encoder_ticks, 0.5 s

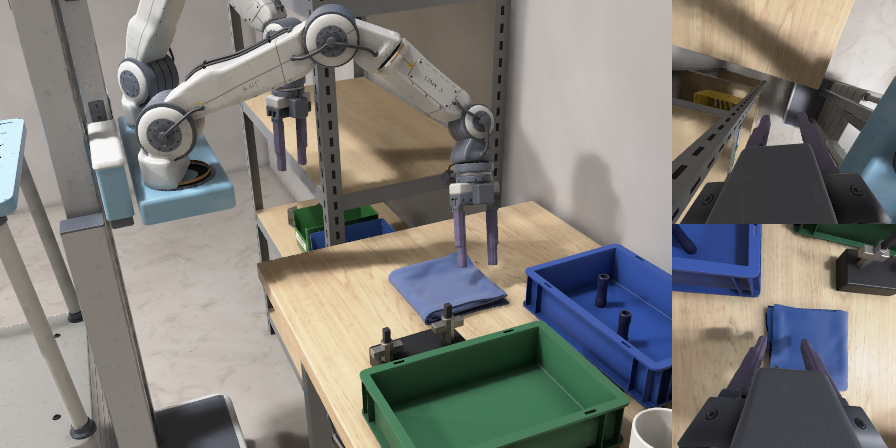R joints 20 59 74 -33 53 92, 747 -471 60, -15 -41 -90, -99 4 15, 50. L joints -55 24 107 4 49 -16, 504 -157 184, -5 -3 -100, -93 -37 6, 40. Torso joints 808. Camera 178 -1421 699, 27 85 -45, 94 -34 -6
2278,2714,2889,1669,2649,3092,50,1424,2323,3269,2099,2602,1864,40,808

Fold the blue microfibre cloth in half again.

2275,2722,2858,1680,2682,3076,49,1425,2323,3269,2099,2602,1864,40,808
